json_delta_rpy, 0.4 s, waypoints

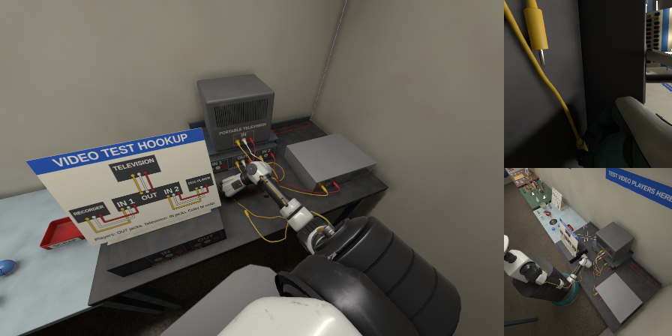R 510 -250 16, 67 12 -73, -13 99 5, 0, tips 15 36 124, 16 57 126, 6 44 68, -10 40 60, -21 40 54. Base. Head -38 45. Camera 67 -55 669, 53 -43 -73, -62 -79 1

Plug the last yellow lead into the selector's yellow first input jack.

{"arm": {"position": {"x": 4.2, "y": -2.6, "z": 13.3}, "rotation": {"roll": 6.6, "pitch": 1.4, "yaw": -3.8}, "thumb": {"thumb_x": 1.0, "thumb_y": 6.0, "thumb_z": -2.0}, "index": {"index_x": 1.0, "index_y": -6.0, "index_z": -2.0}, "middle": {"middle_x": 0.0, "middle_y": 1.0, "middle_z": -2.9}, "ring": {"ring_x": -1.0, "ring_y": 2.3, "ring_z": -1.3}, "little": {"little_x": 0.0, "little_y": 1.0, "little_z": -2.0}}, "base": {"forward": 0.0, "left": 0.1, "turn_left": 0.0}}
